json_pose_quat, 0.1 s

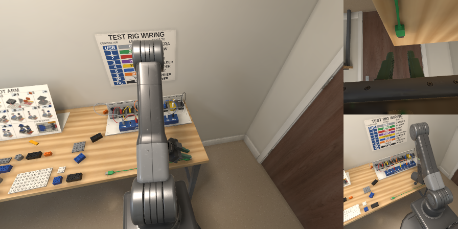R 307 -186 60, -2 -79 -62, 100 -2 0, 25. Base. Head -12 44. Camera -89 -17 755, 70 -15 -70, -21 -98 0
{"arm": {"position": [0.307, -0.186, 0.060], "rotation": [0.305, 0.642, 0.630, -0.313], "gripper": 0.025}, "base": [0.000, 0.000, 0.000], "head": [-0.209, 0.769]}

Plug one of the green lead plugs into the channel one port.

{"arm": {"position": [0.310, -0.184, 0.037]}, "head": [-0.207, 0.767]}
